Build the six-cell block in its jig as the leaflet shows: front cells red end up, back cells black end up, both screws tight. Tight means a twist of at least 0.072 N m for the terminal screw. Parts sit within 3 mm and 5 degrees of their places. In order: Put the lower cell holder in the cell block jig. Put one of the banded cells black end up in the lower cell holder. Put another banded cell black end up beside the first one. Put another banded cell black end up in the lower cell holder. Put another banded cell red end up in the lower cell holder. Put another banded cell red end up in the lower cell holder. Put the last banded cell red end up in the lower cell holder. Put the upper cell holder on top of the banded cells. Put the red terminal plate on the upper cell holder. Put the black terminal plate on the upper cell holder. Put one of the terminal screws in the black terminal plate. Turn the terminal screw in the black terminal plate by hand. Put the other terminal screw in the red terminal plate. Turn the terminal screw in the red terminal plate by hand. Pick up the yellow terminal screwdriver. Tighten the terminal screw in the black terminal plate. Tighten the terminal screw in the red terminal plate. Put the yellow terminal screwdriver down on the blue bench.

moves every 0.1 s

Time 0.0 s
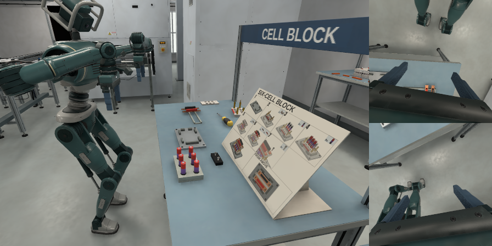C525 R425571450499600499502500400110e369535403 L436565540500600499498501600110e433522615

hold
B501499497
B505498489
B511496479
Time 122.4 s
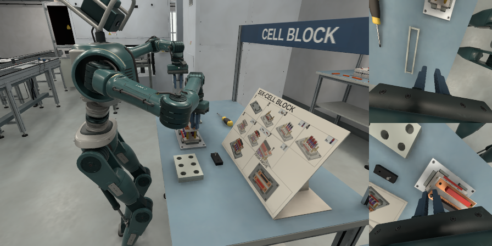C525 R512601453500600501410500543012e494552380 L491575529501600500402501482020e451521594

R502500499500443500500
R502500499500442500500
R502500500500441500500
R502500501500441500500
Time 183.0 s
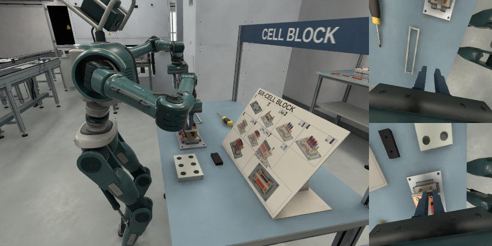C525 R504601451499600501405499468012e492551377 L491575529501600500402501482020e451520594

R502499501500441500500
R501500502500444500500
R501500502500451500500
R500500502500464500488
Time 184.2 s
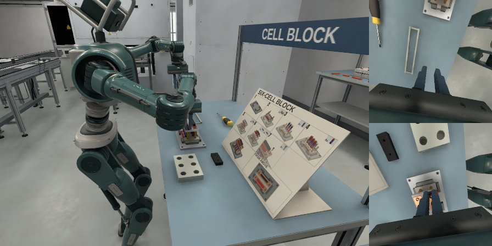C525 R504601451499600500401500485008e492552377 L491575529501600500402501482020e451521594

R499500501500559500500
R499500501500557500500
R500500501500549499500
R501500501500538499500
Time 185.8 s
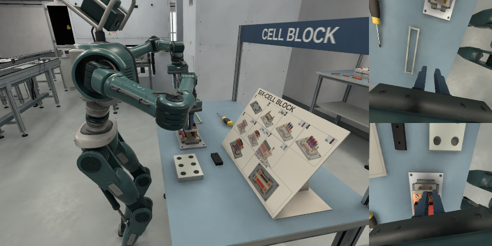C525 R505601451499600501415500448012e492551377 L491575529501600500402501482020e451520594

R501500502500443500500
R501500502500451500500
R500500501500465500488
R500500500500494500500
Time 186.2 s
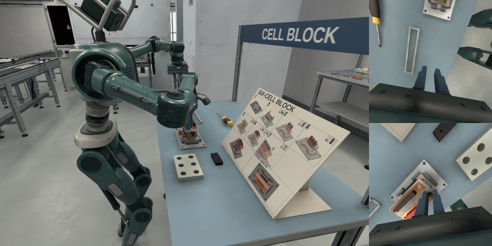C525 R505601452499600500470500405010e493550377 L491575529501600500402501482020e451520594

R499500499499522500500
R499500497499543500500e500500500
R498500497500554500500
R498500498500559500500
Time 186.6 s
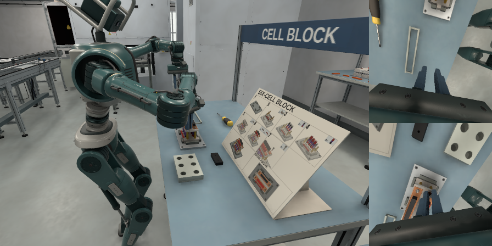C525 R505601452499600500432499426008e492550377 L491575529501600500402501482020e451521594

R498500499500559500500
R498500499500558500500
R499500500500558500500
R499500500500558500500
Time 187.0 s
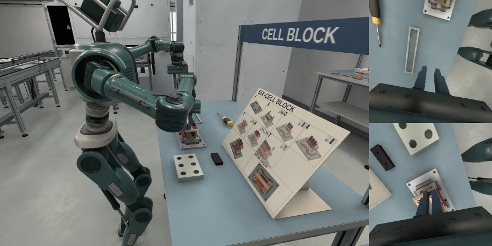C525 R504601451499600501400499506008e492553377 L491575529501600500402501482020e451521594

R499500501500558500500e500502500
R500500501500550499500
R501500500500535499514
R502500499500506500504
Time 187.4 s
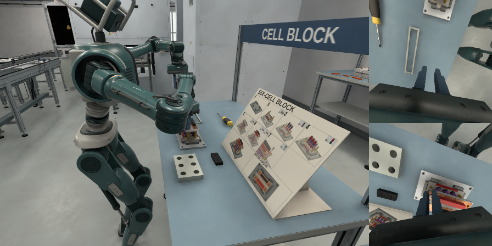C525 R502601451500600501437499578008e491554377 L491575529501600500402501482020e451521594

R503500498500478500500
R502501498500457499500
R502501498500446499500
R502500498499441500500
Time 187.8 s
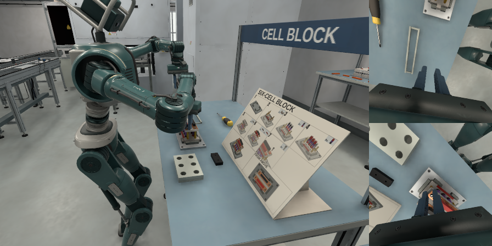C525 R504601451500600501406499533012e491553377 L491575529501600500402501482020e451521594

R502500499499441500500
R502501501500441500500
R502500501500442500500
R502499501500441500500e502492501
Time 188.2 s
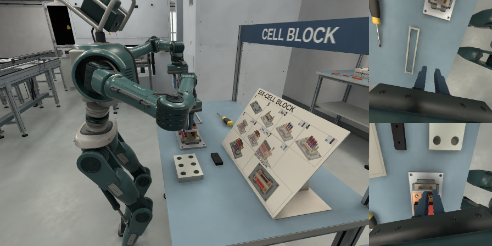C525 R504601451499600500409499458012e492551377 L491575529501600500402501482020e451521594

R502500502500443500500
R501501502500451500500
R500500501500465500488
R500500500500494500500
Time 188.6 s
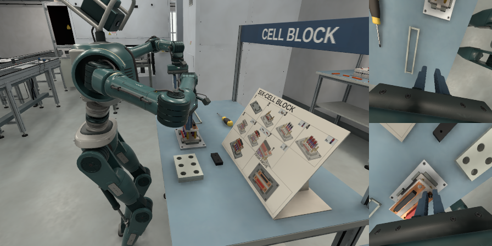C525 R505601452499600500465500406012e493549377 L491575529501600500402501482020e451520594

R499500499500522500500
R498500497500543501500
R498500497500554501500
R498500498500559500500
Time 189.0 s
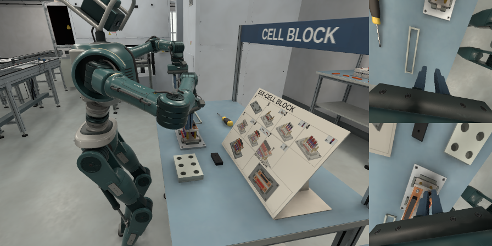C525 R505601452499600501425500434007e492551377 L491575529501600500402501482020e451520594

R498500499499559500500
R498500500500558500500e500501501
R499500500500558500500
R498500500500558500500
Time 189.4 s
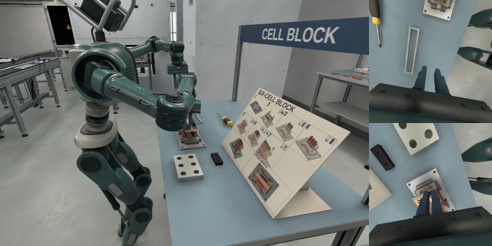C525 R504601451499600501401499517007e492552377 L491575529501600500402501482020e451520594

R499501501500557500500
R500501501500549499500
R501500500500538499500
R501500500500522500500
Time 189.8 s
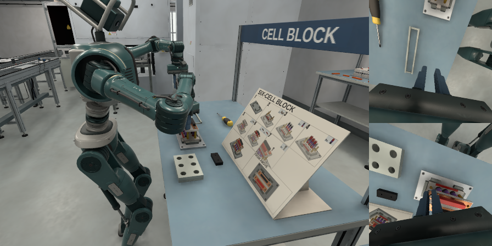C525 R502601451500600501438499578007e491554377 L491575529501600500402501482020e451520594

hold
hold
hold
R503501498499485499514
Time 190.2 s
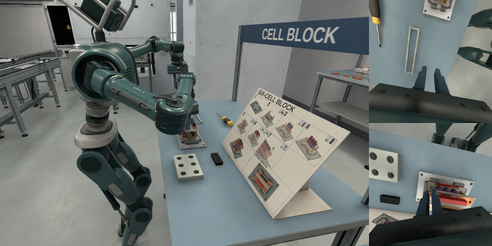C525 R502601451500600501443499582007e491555377 L491575529501600500402501482020e451520594

R503501498499469499504
R503501498500455500500
R502500498500446500500
R502500498500442500500
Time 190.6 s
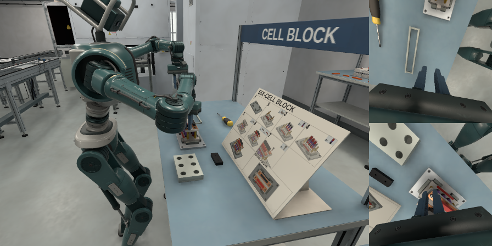C525 R504601451500600501406499533012e491553377 L491575529501600500402501482020e451520594

R503500499500441500500
R503500500500441500500e502492500
R502500501500442500500
R501499501500442500500
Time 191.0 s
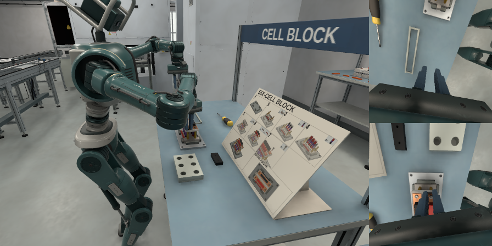C525 R505601451499600500415499448011e492551377 L491575529501600500402501482020e451521594

R501500502500443500500
R501500502500451500500
R500500502500465500488
R499500500500494500500
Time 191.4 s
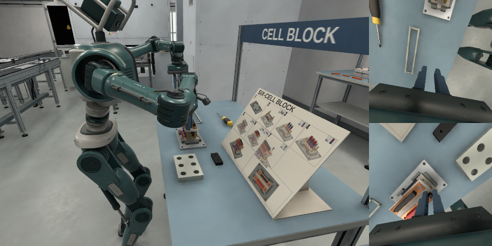C525 R505601452500600500470500405010e493550377 L491575529501600500402501482020e451520594

R499500498500522501500
R498500497500543501500
R498500497499555500500
R497500498499559500500e499502498
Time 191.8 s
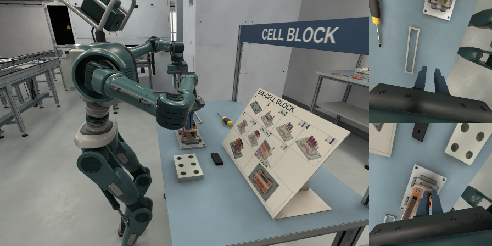C525 R505601451499600500425500434007e492551377 L491575529501600500402501482020e451520594

R497500499500559500500
R498500500500559500500
R499500500500559500500
R499500501500559500500
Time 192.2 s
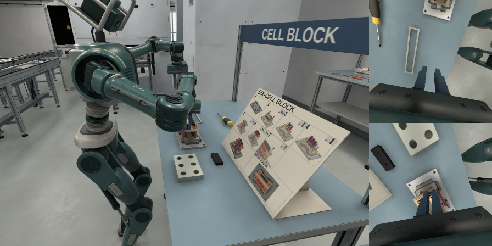C525 R504601451499600500402499517007e492553377 L491575529501600500402501482020e451521594

R499500501500557499500
R500500501500549499500
R501500501500535499515
R502500499500507499504
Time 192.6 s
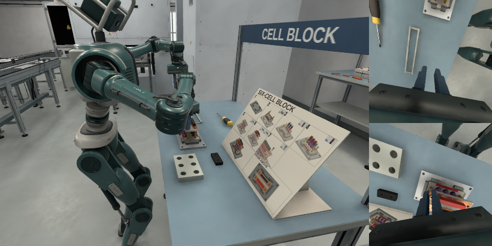C525 R502601451500600501433499574007e491555378 L491575529501600500402501482020e451521594

R502501498500478500500e500494498
R502501498500457500500
R503500498500445500500
R503500498500442500500
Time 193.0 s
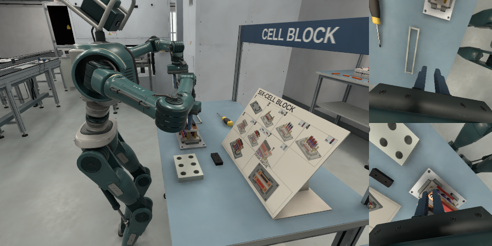C525 R504601451500600501406499533012e491553377 L491575529501600500402501482020e451520594

R503500499500442500500
R503500500500442500500
R502500501500441500500
R501500502500441500500
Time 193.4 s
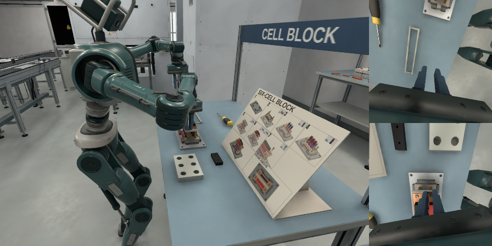C525 R505601451499600500414499448011e492551377 L491575529501600500402501482020e451520594

R501500502500443500500
R501500501500451500500
R500500501500465500488
R500500500500494500500
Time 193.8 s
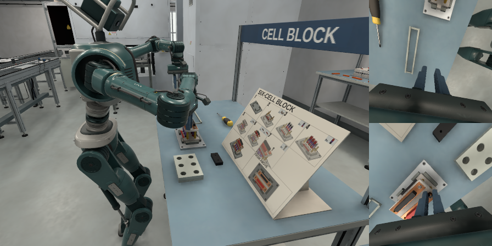C525 R505601452499600500469500405009e493550377 L491575529501600500402501482020e451520594

R499500498500522500500e500497500
R498500497500543500500
R498500497500555500500
R498500498500559501500
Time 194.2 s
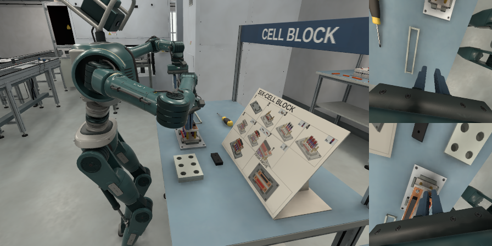C525 R505601451499600501424500435008e492550377 L491575529501600500402501482020e451520594

R498500499500559501500
R498500500500558500500
R498500500500558500500
R499500501500559500500
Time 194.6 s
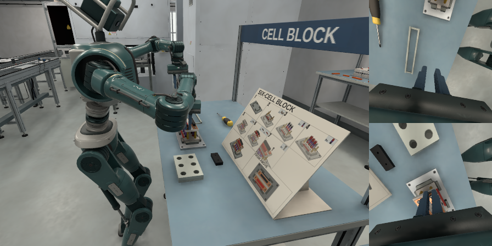C525 R504601450499600501401499517008e491553377 L491575529501600500402501482020e451520594

R499500501500557500500
R500500501499549499500
R501501501499538499500
R502501500500522499500e500499499
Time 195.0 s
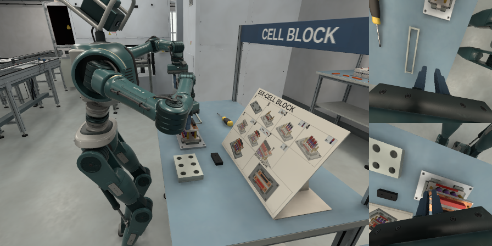C525 R502601451500600501438499578008e491555377 L491575529501600500402501482020e451520594

hold
hold
hold
R502501499499500500514
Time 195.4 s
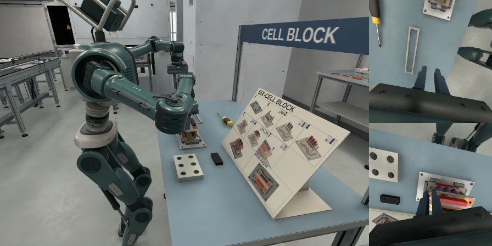C525 R502601451500600501443499582008e491554377 L491575529501600500402501482020e451521594

R502501499499500500504
R502501499500490499500
R502500498500473499500
R502500498500461500500
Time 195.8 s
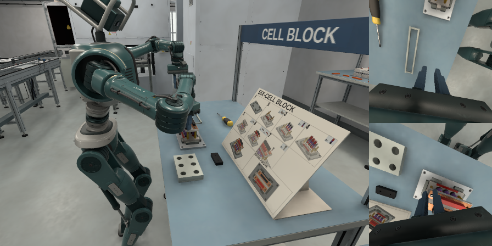C525 R503601451500600501429500570012e491554377 L491575529501600500402501482020e451521594

R502500498500458500500
R501500499500467500488
R500500499500484500500
R501500499
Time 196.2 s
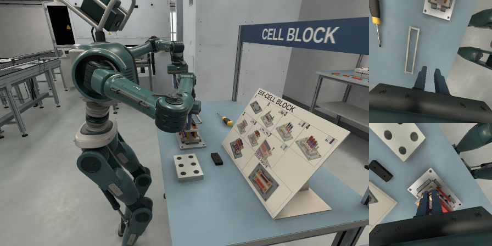C525 R503601451500600501405499531007e491553377 L491575530501600500402501482020e451520594

R501500499
R501500499499507500500
R500500499499518500500
R500500500500526500500
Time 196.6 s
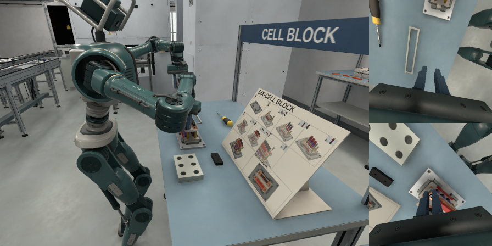C525 R503601451499600501411499547007e491553377 L491575529501600500402501482020e451520594

R500500500500529500500
R501500500500530499500
R501500500500530499500
R501500500499523500500
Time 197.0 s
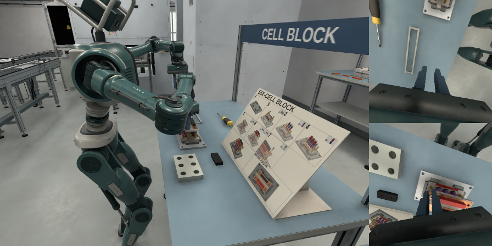C525 R502601451500600501438499578007e491555377 L491575529501600500402501482020e451520594

R502500499499512500500
hold
hold
R502500499500501499514
R502500499500501499504
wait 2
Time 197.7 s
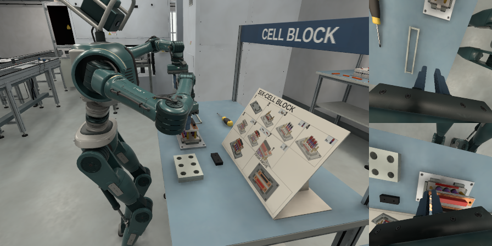C525 R502601451500600501442499582007e491555377 L491575529501600500402501482020e451520594

hold
hold
R501500500500498500500
R501500499500484500500
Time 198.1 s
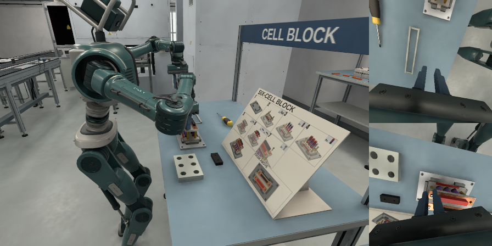C525 R503601451500600501442499582012e491555377 L491575529501600500402501482020e451520594

R502500498500470500500
R502500498500464499500e501492499
R502500498500465499488
R501500499500478500500
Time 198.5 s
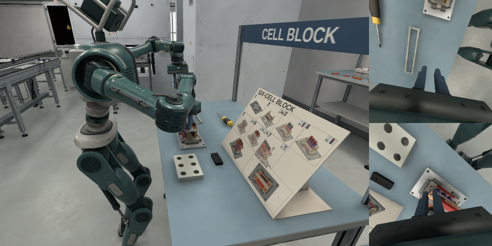C525 R503601451500600502410499544012e491553377 L491575529501600500402501482020e451521594

R500500499499492500500
hold
R501500499500502500500
R501500499500511500500
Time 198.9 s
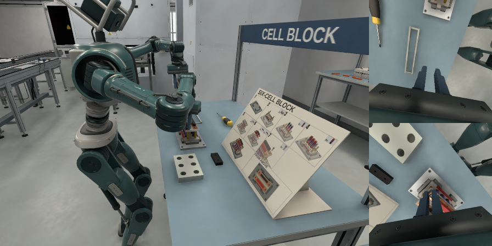C525 R503601451500600501408499538008e492553377 L491575529501600500402501482020e451521594

R500500499500521500500
R500500500499526500500
R500500500499527500500
R501500500500527499500
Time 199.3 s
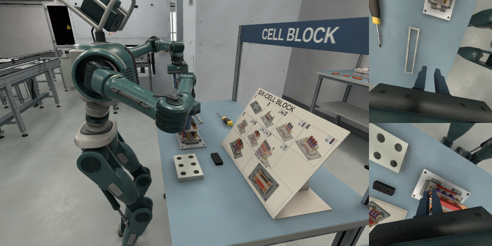C525 R503601451499600501425499566008e492554377 L491575529501600500402501482020e451521594

R501500499500525499500
R501501499499516500500
hold
hold
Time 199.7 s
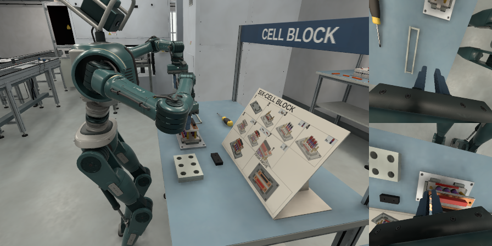C525 R502601451500600501442499582007e492554377 L491575529501600500402501482020e451521594

R502501499500501499514
R502501499500501499504
hold
hold
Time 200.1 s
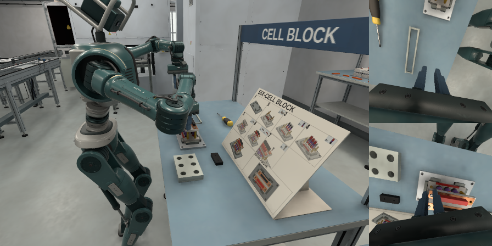C525 R503601451500600501442499582012e491554377 L491575529501600500402501482020e451521594

R500500499500498500500
R500500498500485500500
R501500498499470500500
R501500498499463500500
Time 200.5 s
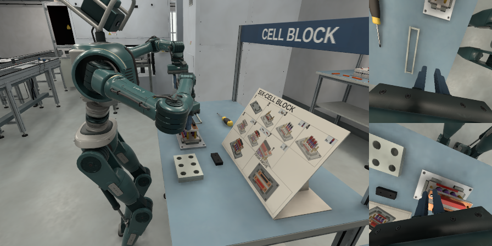C525 R503601451500600501425499567012e491554377 L491575529501600500402501482020e451521594

R501500498500465500488
R501500499500478500500
R500500499500492500500
R501500499
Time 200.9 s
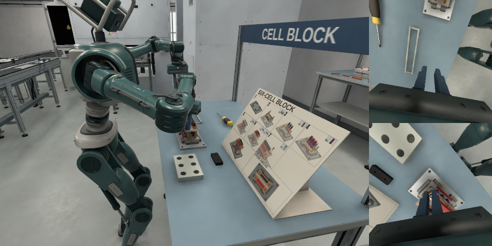C525 R503601451500600501407499538007e491553377 L491575529501600500402501482020e451521594

R501500499500502500500
R501500500500511500500
R501500500500521500500
R501500500499526499500
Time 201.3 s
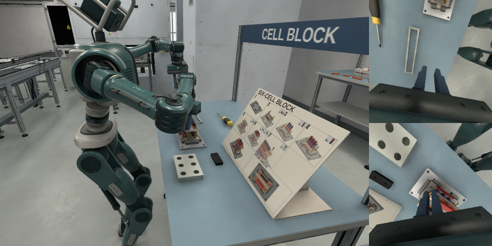C525 R503601451499600502414499551007e491554377 L491575529501600500402501482020e451521594

R501500500499527499500
R501501500500526500500
R501501500500525500500
R502501500500516499500
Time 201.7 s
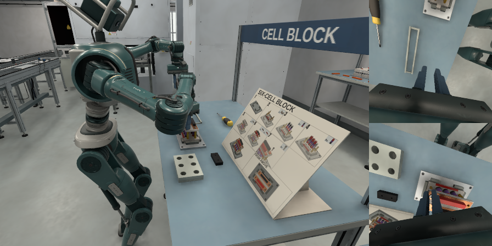C525 R502601451499600501435499576007e491555377 L491575529501600500402501482020e451521594

hold
hold
R502501499499502500514
R502501499499502500504
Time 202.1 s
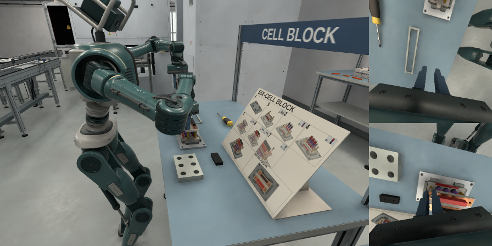C525 R502601451500600501442499582012e491555377 L491575529501600500402501482020e451521594

R501500500500500499500
R500498500501496499500
R500497499500494500500
R500498499500496500500
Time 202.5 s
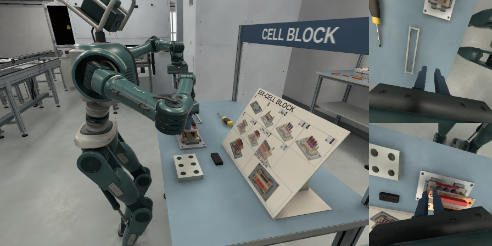C525 R503601451500600501440499580012e491555377 L491575529501600500402501482020e451521594

R501499499
hold
R501500499499500500500
hold
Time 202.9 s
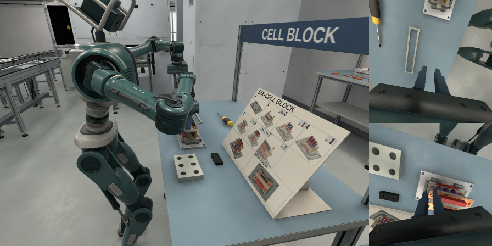C525 R503600451500600501437499578012e491555377 L491575529501600500402501482020e451521594

hold
R500497500
R500493499
R500487498e501491497
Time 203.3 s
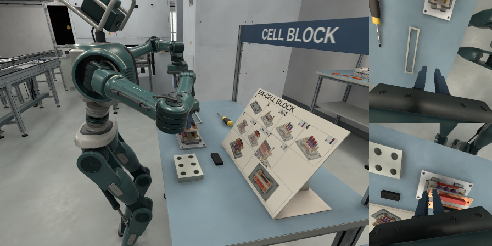C525 R503599450500600501438500578011e492554377 L491575529501600500402501482020e451521594

R501483495500500500528
R503482485
R505482473
R507483461
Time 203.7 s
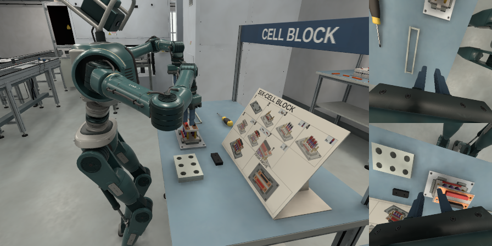C525 R505590442501600501437500578037e489549372 L491575529501600500402501482020e451520594

R509486453
R509487449
R509487448
R509487447
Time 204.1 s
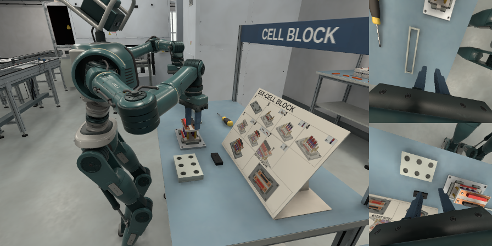C525 R508585422501600501438499578039e474543357 L491575529501600500402501482020e451521594

R509488447
R508489451
R508490457
R506492469
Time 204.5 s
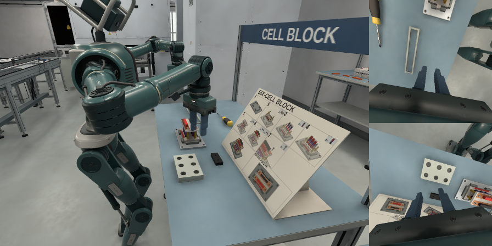C525 R512579399500600501438499578039e460539348 L491575529501600500402501482020e451521594

R504495480
R502497491
hold
R500500500
hold
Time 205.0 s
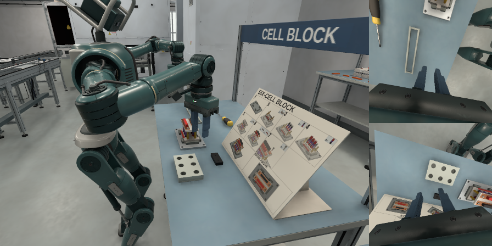C525 R513578395500600501437500578039e458538347 L491575529501600500402501482020e451520594

B500500499
B500496493
B501489483
B502481471
